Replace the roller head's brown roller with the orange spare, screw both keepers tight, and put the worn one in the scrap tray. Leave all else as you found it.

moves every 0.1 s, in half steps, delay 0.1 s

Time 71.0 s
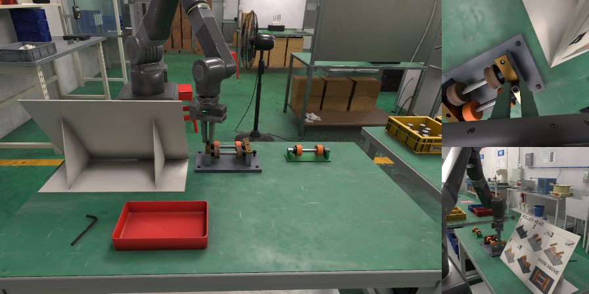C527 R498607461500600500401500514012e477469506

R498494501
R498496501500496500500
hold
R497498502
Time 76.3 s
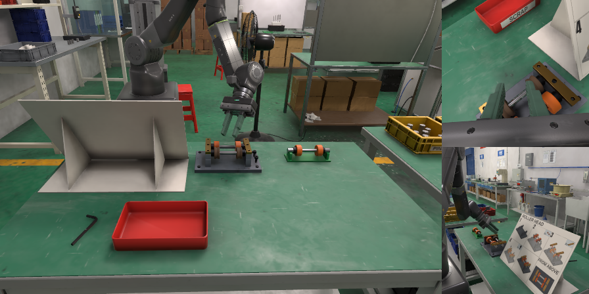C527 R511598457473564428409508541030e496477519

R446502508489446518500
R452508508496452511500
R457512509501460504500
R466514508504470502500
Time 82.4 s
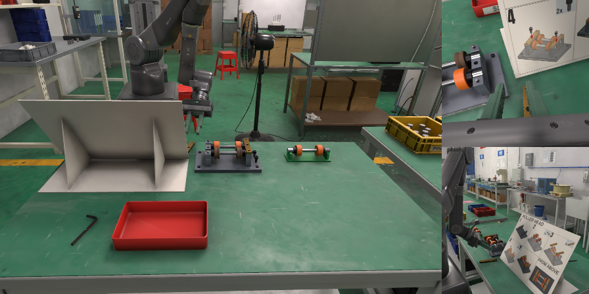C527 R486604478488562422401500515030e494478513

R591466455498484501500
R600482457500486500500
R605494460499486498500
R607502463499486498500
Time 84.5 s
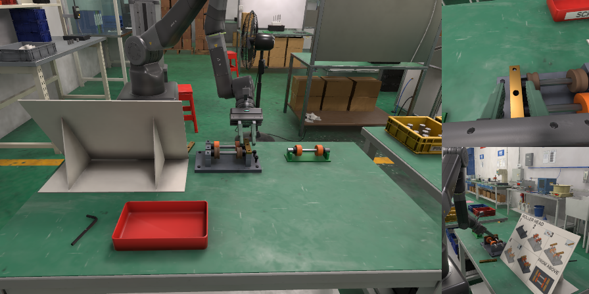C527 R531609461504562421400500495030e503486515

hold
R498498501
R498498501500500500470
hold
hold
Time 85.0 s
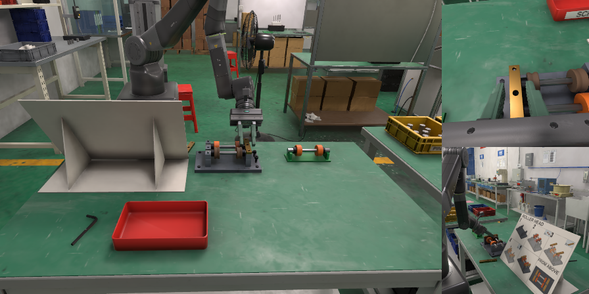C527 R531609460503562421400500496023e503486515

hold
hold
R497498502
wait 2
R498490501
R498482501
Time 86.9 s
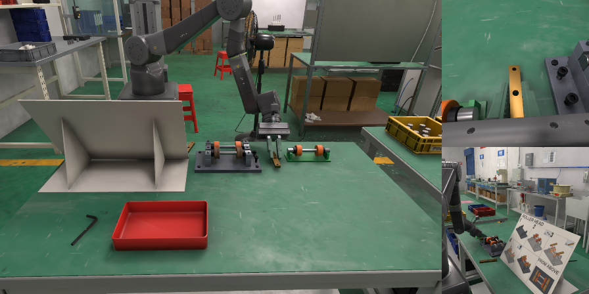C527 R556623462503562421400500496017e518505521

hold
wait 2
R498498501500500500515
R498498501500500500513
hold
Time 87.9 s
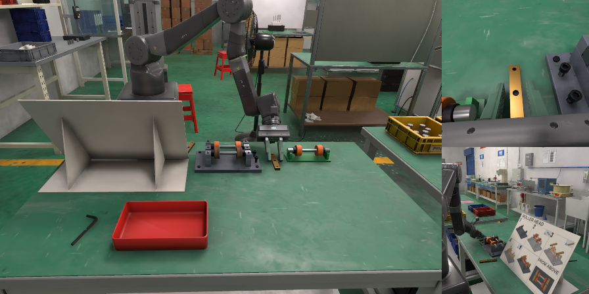C527 R556624462503562421400500496030e518506521

R496478501
R496460501
R493440500
R479426498500500500540
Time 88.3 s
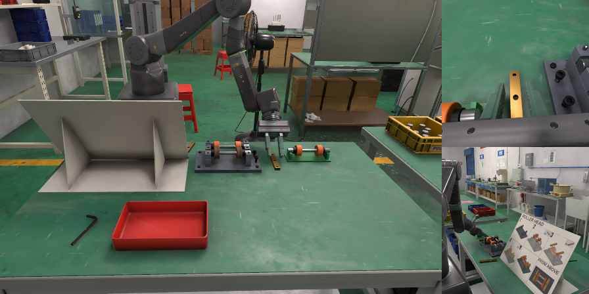C527 R555616462503562421400500495030e515499522

R462420496500500500540
R441430491500500500540
R421446486502500499540
R404466484502500499540
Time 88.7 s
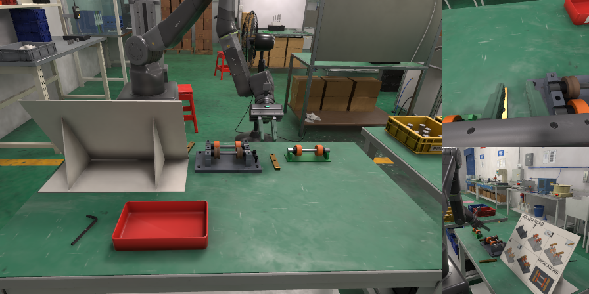C527 R543601459504562422400500495030e504483521

R395484483500500500540
R398498483501500502540
R408506486501502502540
R427506489500502500540
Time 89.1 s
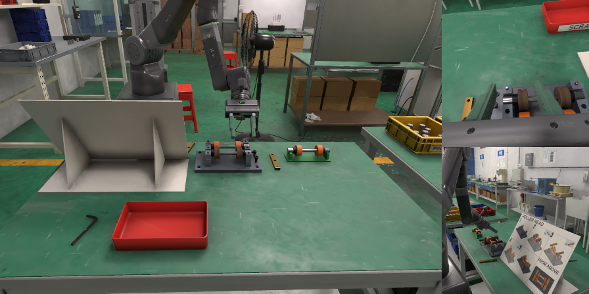C527 R522600456503563422400500495071e493477512

R450504492500500500540
R470502497
R487502499
hold
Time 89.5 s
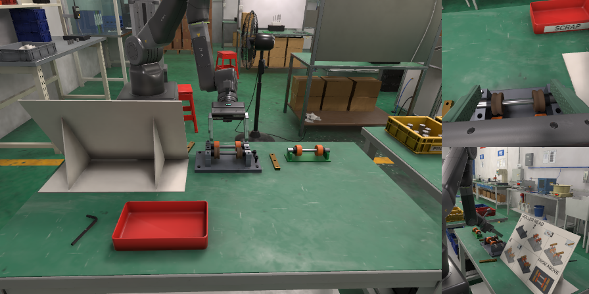C527 R515601454504563422400500495110e489477508

hold
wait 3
R497508502
R495518504
R497524502
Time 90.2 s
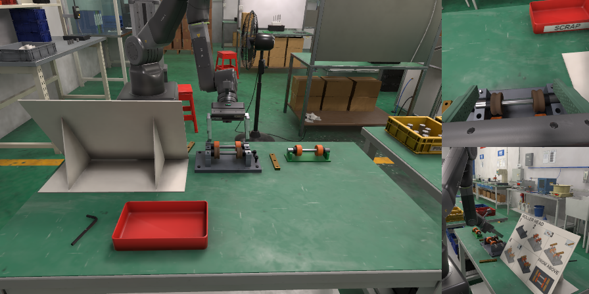C527 R515602454503563422400500495110e490477508

R496526501
R496522501
R497514502
R497508502
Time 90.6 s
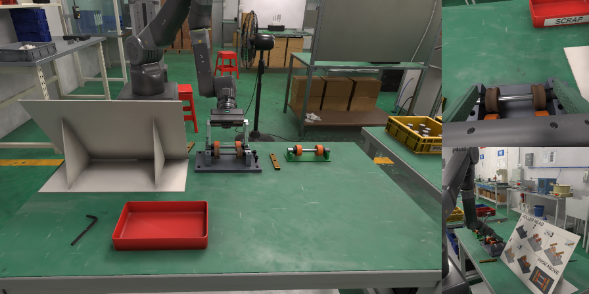C527 R514608454503563422400500495110e492483505

hold
R498498501
R498498501499500498460
R498498501499500498460
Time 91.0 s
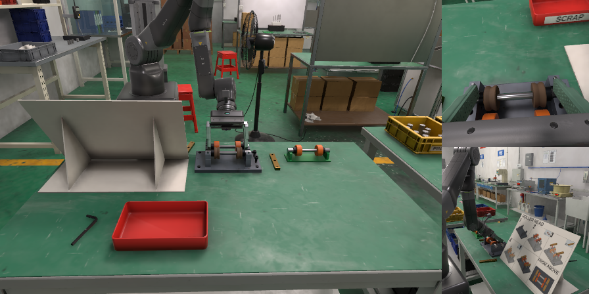C527 R514609455503563422400500495110e493483504

R498498501500500500460
hold
R494498502500500500460
R497498502500500500490
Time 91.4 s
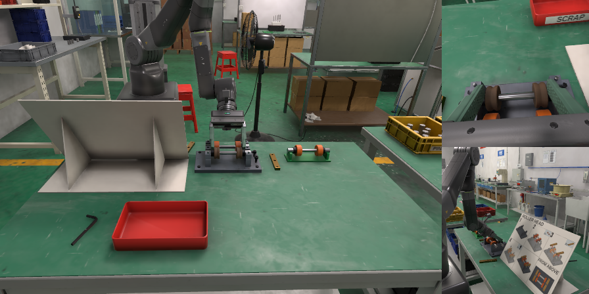C527 R515609455504563422400500495092e493483504

R497498502500500500490
R497498502500500500490
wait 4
R496486501
R496474501
R496464501
R496466495500500500500
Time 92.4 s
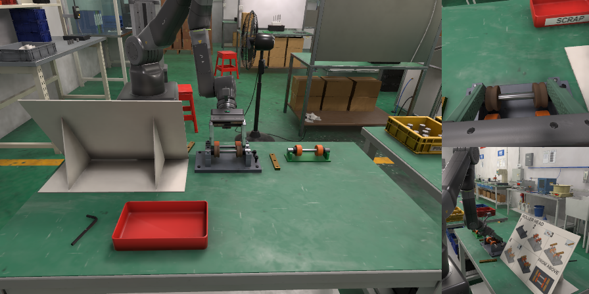C527 R515605455504563422400500495092e490479506

R497472482503502500500
R501480467
R500482453504500499500
R499480438507502500500
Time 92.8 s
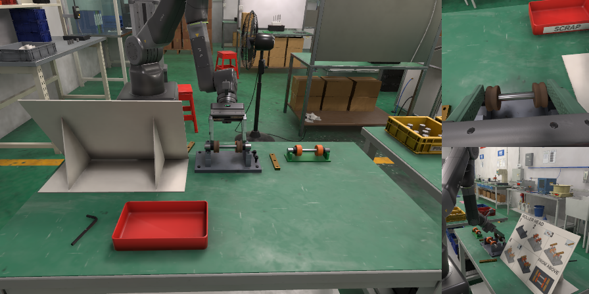C527 R515601449503564424400500496092e486476505

R494474418512504499500
R490472403516504498500
R484472397518502497500
R478474402518504497500
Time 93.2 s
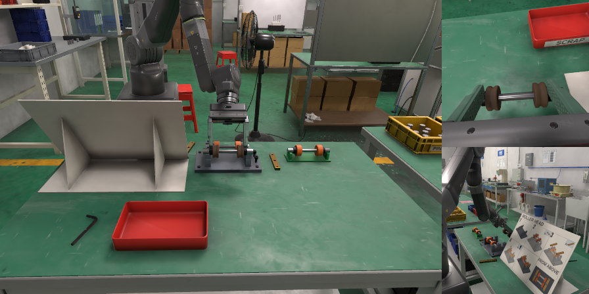C527 R513596430502572431400501498092e478475500

R472480414517504500500
R469488428517504500500
R468492439517504500500
R462496446517504500500
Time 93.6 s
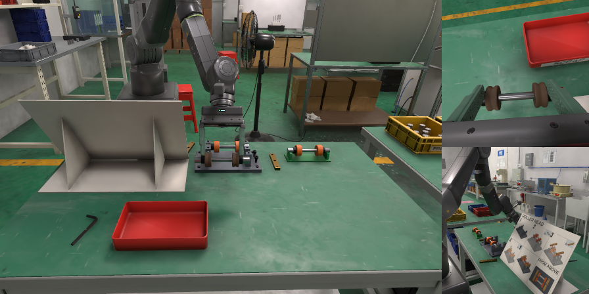C527 R508593411501581442400502501092e476477495

R452502446523506501500
R441508444527506500500
R427518442532506499500
R417524437536506498500
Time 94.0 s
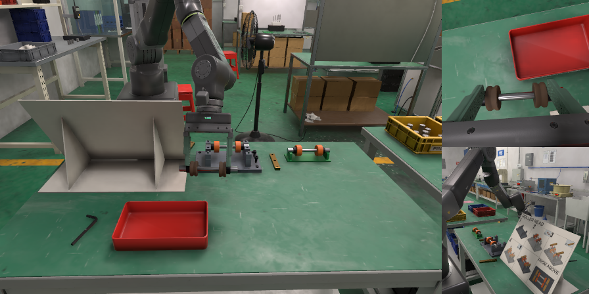C527 R497595398499591458400502506092e471483486

R414528434536506498500
R417528434533506498500
R429526433526506498500
R445520436519504499500
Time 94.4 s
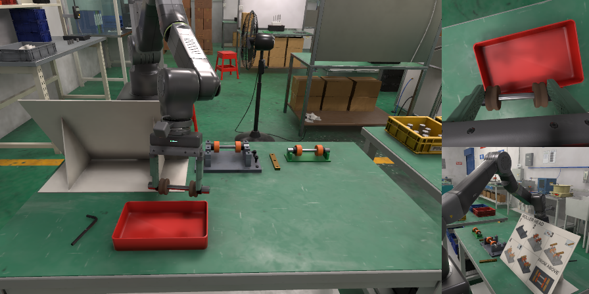C527 R479601383499599483401501511092e463499470

R463512450512502499500
R478506467506502501500
R490500483
R496498495500500500500
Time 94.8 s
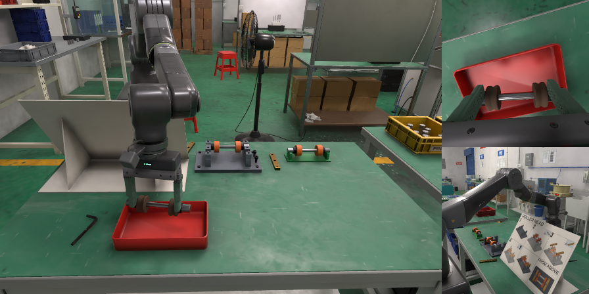C527 R472605373499600491401500513092e460512463

hold
hold
R502510503
R506524505
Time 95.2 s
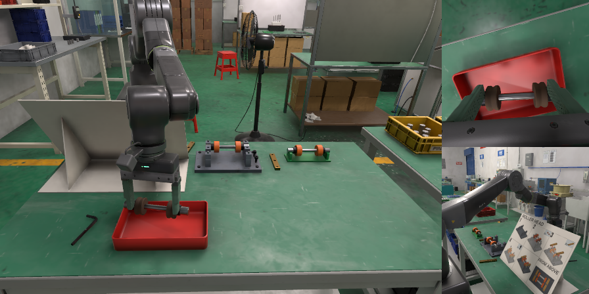C527 R472605372499600491401500513092e460512463

R510538507
R512542509
R509538508
R505526506
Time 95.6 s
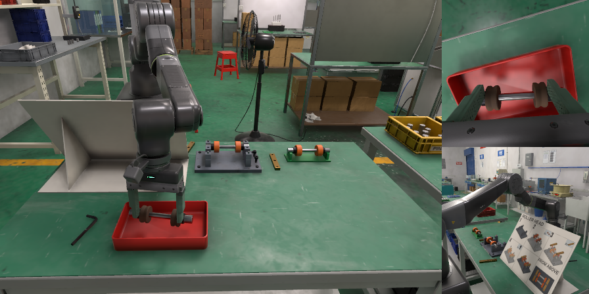C527 R474614374499600491401500513092e462517462

R501516504
R500512503
R498506501
hold
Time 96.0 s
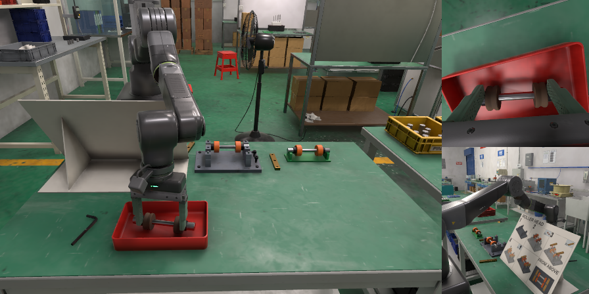C527 R475618374499600491401500513092e462519462

hold
R500498503500500500514
hold
hold
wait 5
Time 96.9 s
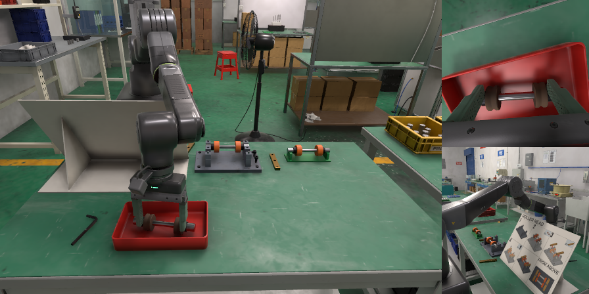C527 R475618374499600491401500513105e462519462

hold
hold
R498496501
R498484501
R500470503500500500504
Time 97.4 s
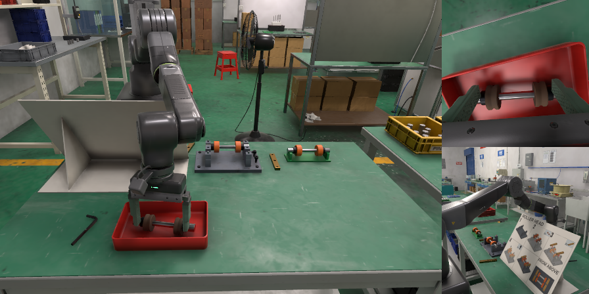C527 R475618374499600491401500513106e462518462

R503462508
R512462513497498500500
R530464527493498500500
R548470544488498501500
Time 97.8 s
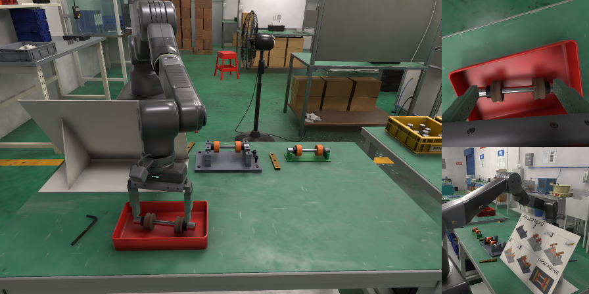C527 R477610376499599490401500512110e464510465

R565474559484498502500
R577476568481496501500
R583480573480496500500
R585484574482496499500
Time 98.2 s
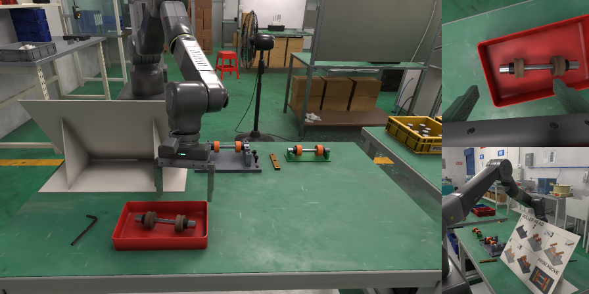C527 R492605389499597477400501510110e473494478

R585486574481496501500
R585488574481498501500
R587490575481498501500
R585490574481496501500
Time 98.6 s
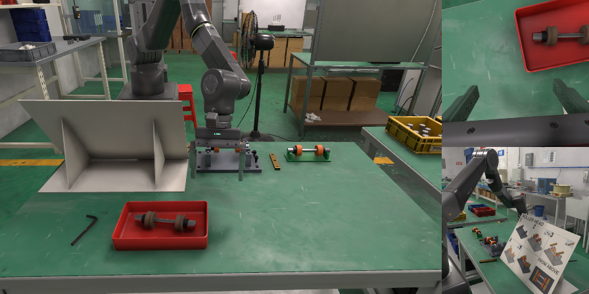C527 R511602405499593463400501507110e483487491

R585492574482496499500
R585492574482496499500
R585492574480496500500
R586494576480496500500
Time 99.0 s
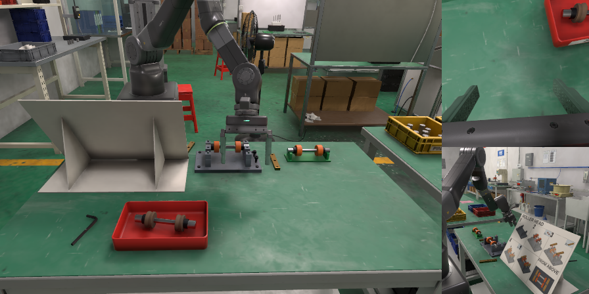C527 R530601422499587450400502504110e493484503

R585496574483496500500
R585496574483496500500
R585496574480496500500
R585496574480496500500
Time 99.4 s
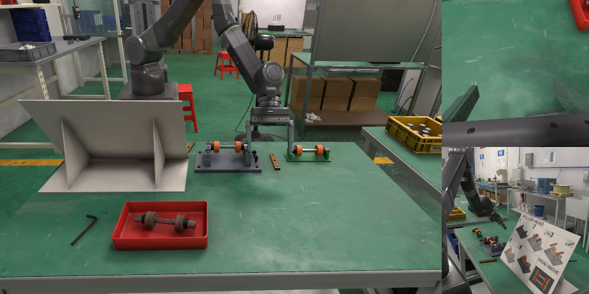C527 R550600438501579438400501501110e503487514

R585498574480496500500
R586500576480496500500
R586500576481496501500
R583502573483498500500
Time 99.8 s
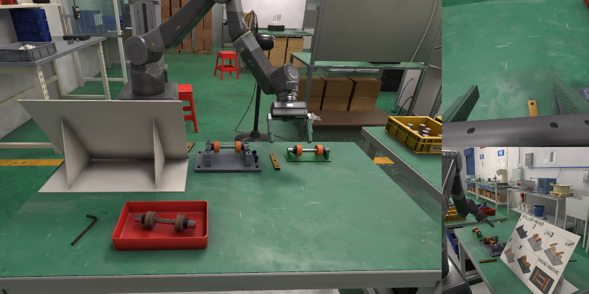C527 R569600455502568427400501498110e514494527

R574506567483498500500
R565508559486496501500
R546510543490496500500
R526510525492498499500
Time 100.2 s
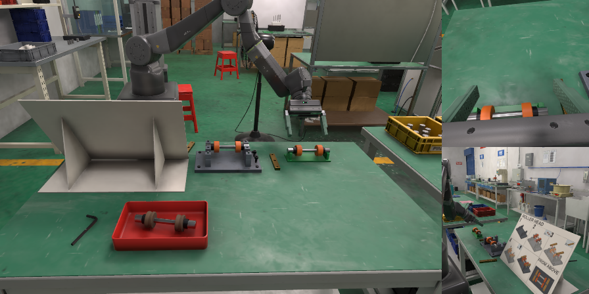C527 R585602469504560420400500495110e522503536

R510506510
R502502503
hold
hold
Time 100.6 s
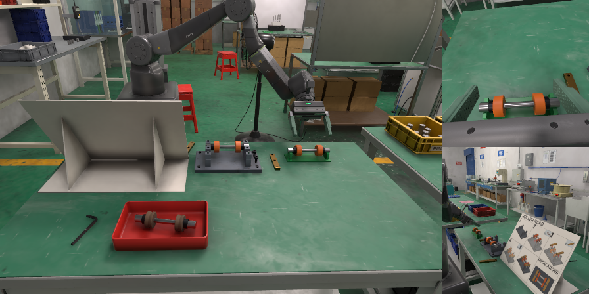C527 R587603471504557418400500495110e523505537

hold
hold
R497498500
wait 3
R497514500
R496528501
R496532501
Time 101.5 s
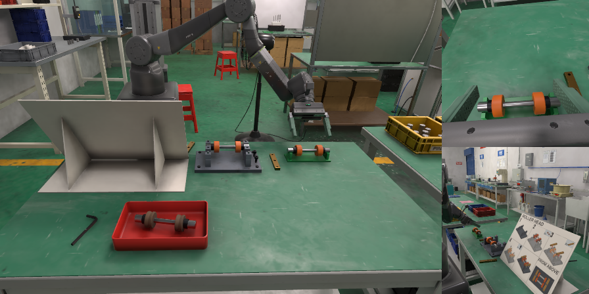C527 R587606471504557418400500495110e523506537

R497528500
R497526500
R498520501
R497512502
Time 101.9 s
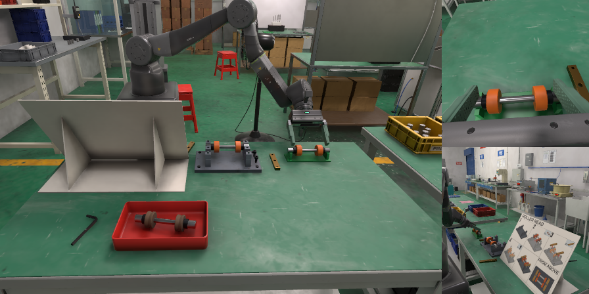C527 R587613470504557418400500495110e525512536

hold
hold
R498496501500502500460
R498496501500502500460
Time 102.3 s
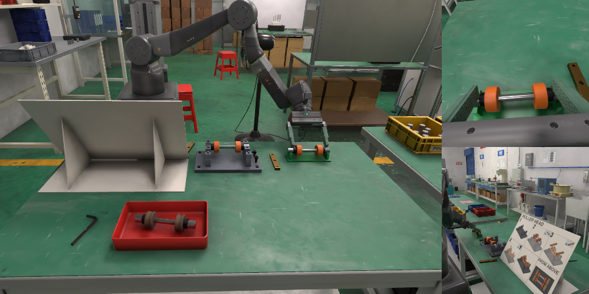C527 R586613471504557418400500496110e526512536

R498498501500500500460
hold
R500498500500500500460
R498498501500500500490
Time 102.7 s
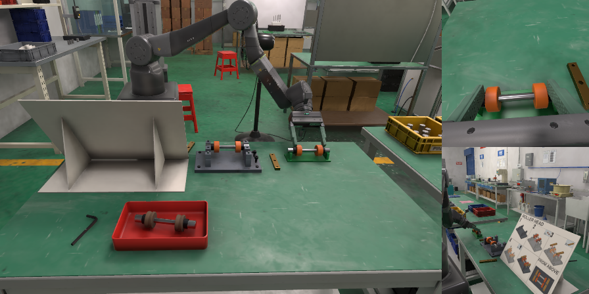C527 R587613471503557418400500496092e526512536

R497498500500500500490
R497498500500500500490
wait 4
R498486501
R497472500
R494452499
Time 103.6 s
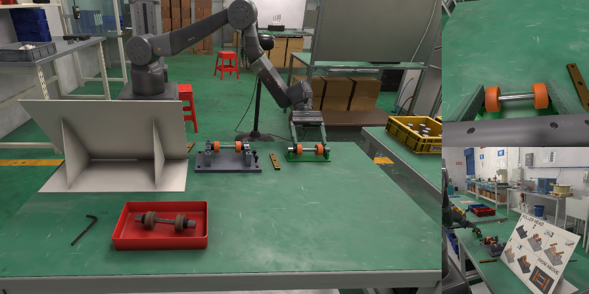C527 R587611471503557418400500496092e525510537

R484438499
R464428494502500499500
R440426489
R418434483503500500500
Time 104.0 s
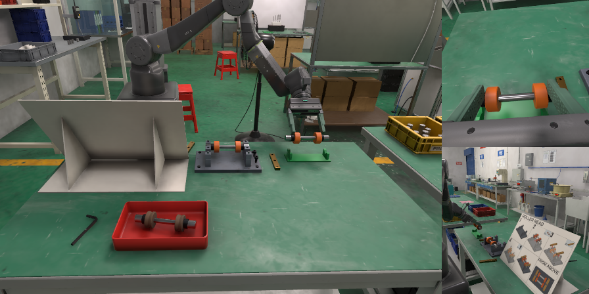C527 R579596469504558419400500495092e518496536

R402448478
R393462477
R391474476503502500500
R389484477
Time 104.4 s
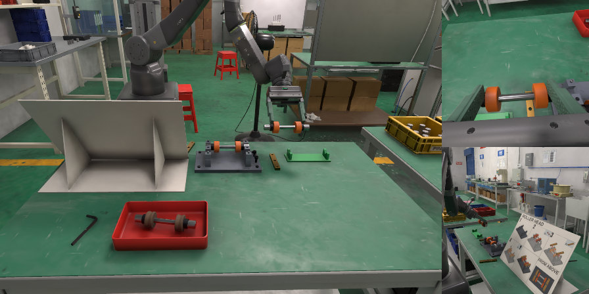C527 R557588464504560420400500495092e505480531

R388492476503500500500
R388500476
R389508477
R392522478503502500500
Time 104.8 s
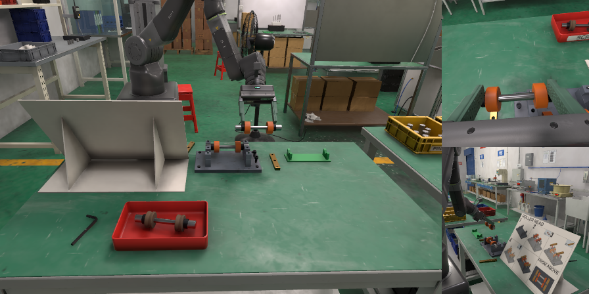C527 R533588458504561421400500495092e493472522

R400534479
R421544484503500500500
R446550490
R472546496
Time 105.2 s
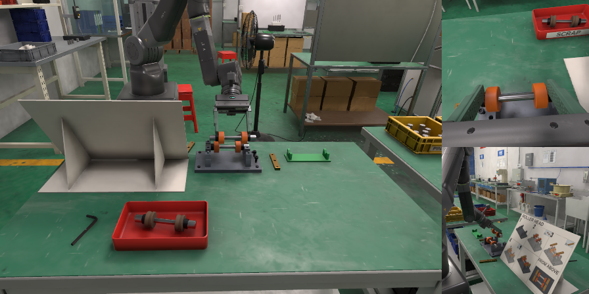C527 R516598454504563422400500495092e488474510

R490534500
R497516502
hold
hold
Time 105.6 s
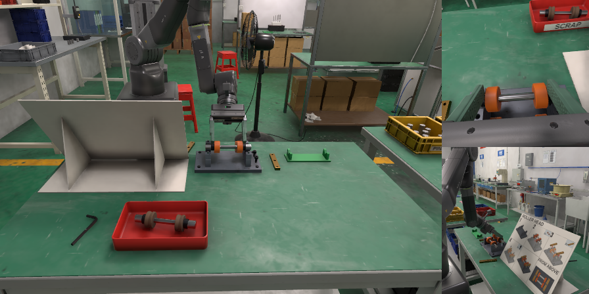C527 R515603454503563422400500496092e490478507

hold
R498506501
R498516501
R498518501
R500514503
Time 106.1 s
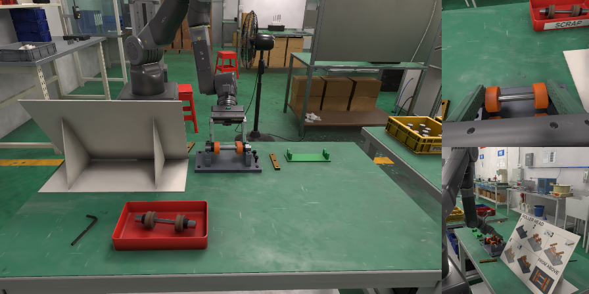C527 R515605454503563422400500496092e491481506

R498512501
R498514501
hold
hold
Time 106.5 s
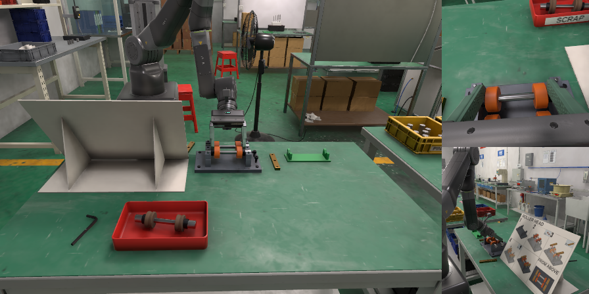C527 R515609454503563422400500496092e493483504

hold
R497500500500500500514
hold
hold
hold
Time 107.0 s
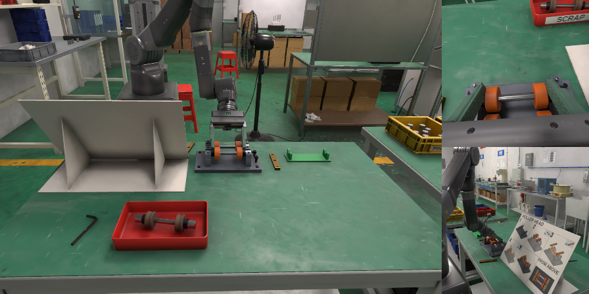C527 R515609454503563422400500496105e493483504

R498498501
hold
R497490502
R498478501
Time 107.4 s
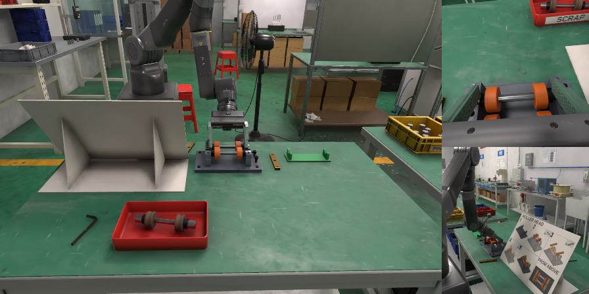C527 R515608454503563422400500496106e493483505

R504472502500500500460
R515472507500500500460
R536476508499500498460
R561482512
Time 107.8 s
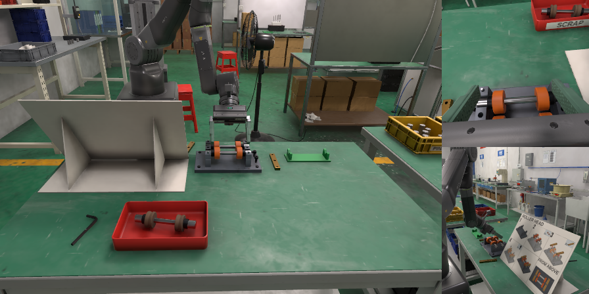C527 R519603455504563422400500496092e492479509

R582492517500500500460
R597502518500500500460
R603514519
R601528520497500500500
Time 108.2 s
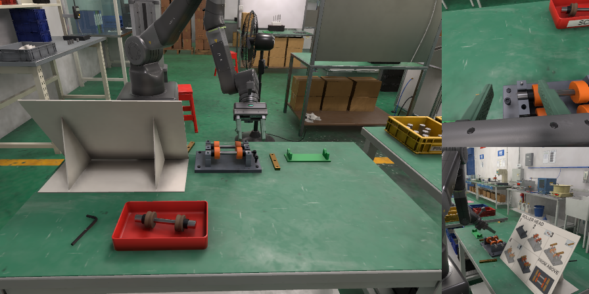C527 R540603458503563422400500496066e503484519

R587542518
R567552513
R540550508
R518540504
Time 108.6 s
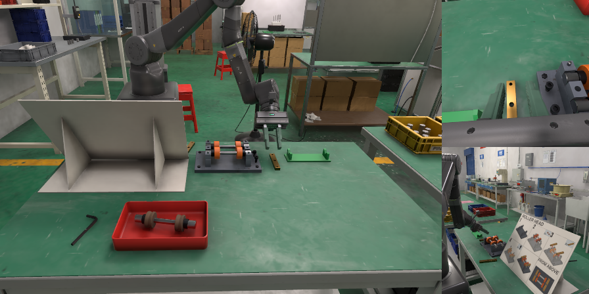C527 R555614461503562421400500496030e514497523

R504526502
hold
hold
hold
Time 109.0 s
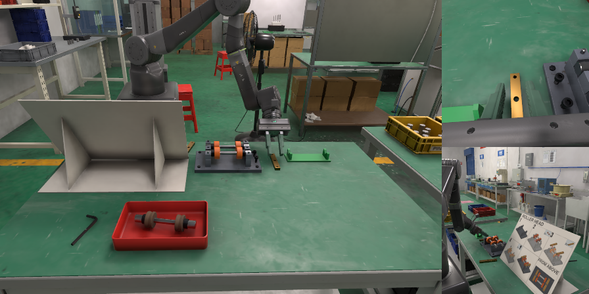C527 R556618462503562421400500496030e516500522

hold
R498508501
R500518503
R500522503
R498520504
